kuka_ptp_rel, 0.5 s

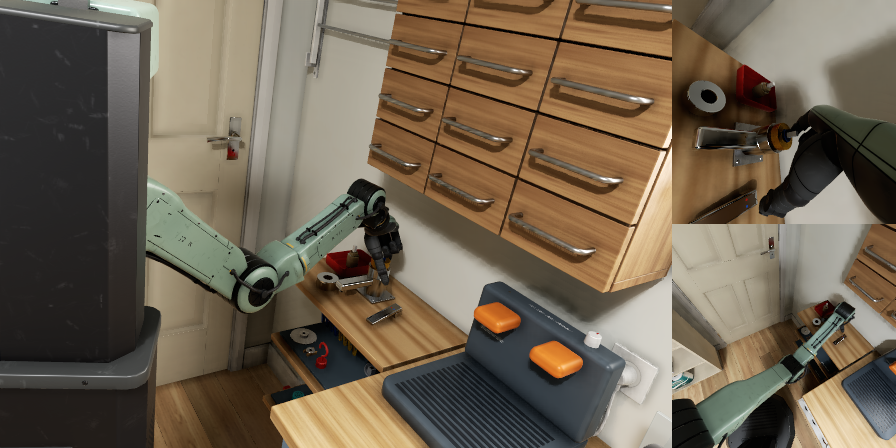R joints 53 42 74 3 -72 -42, 551 -610 107, -13 -40 -91, 95 -32 0, 74, tips 19 -4 149, 18 127 147, 8 53 89, -13 48 79. Torso joints 553. Base. Camera -593 -186 701, 90 -22 -38, -17 -97 16

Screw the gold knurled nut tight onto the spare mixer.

PTP_REL {A1 -0.96, A2 -5.73, A3 10.62, A4 -0.81, A5 -4.94, A6 1.13}
GRIP(64.8)
SET_index({index_x 1.8, index_y -8.0, index_z 1.5})
SET_base({forward -0.1, left 0.0, turn_left -0.15})
